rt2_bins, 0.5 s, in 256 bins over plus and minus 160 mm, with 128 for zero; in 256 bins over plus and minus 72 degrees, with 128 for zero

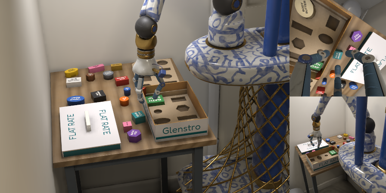R 428 232 120, 6 6 -100, 100 -6 6, 47, tips 0 -32 147, 27 16 147, -27 16 147. Base. Camera 656 1690 959, -13 -86 -50, -98 18 -5

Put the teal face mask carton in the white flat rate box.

0 146 112 113 129 141 190 156 128 128 128 128 128 128 128 128 128 128 128 128
